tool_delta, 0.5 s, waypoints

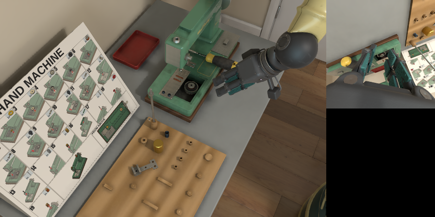R 167 723 580, -51 83 23, -82 -40 -41, 33. Base. Camera 840, -1 82 57, 100 1 0

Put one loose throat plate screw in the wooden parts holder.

R497573526523540451497 B500500500
